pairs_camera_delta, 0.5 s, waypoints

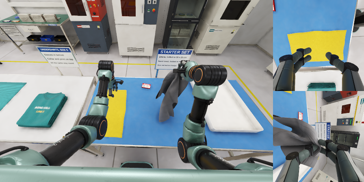R 247 -119 567, 2 -29 96, 1 -96 -29, 0, tips 0 -10 143, 12 7 144, -12 6 144. L -167 11 752, 0 62 78, -14 78 -62, 38, tips 0 28 146, 12 -27 146, -12 -27 146. Base. Head 1 51. Camera 898, 0 -62 -78

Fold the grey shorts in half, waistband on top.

R: position x=+0 y=+0 z=+0 thumb thumb_x=+0 thumb_y=+16 thumb_z=-8 index index_x=+0 index_y=-10 index_z=-5 middle middle_x=+0 middle_y=-9 middle_z=-4 | L: position x=+0 y=+0 z=+0 grip=-1 thumb thumb_x=+0 thumb_y=+0 thumb_z=+1 index index_x=+0 index_y=+0 index_z=+0 middle middle_x=+0 middle_y=-2 middle_z=+0 | base forward=+0 left=+0 turn_left=+0.0
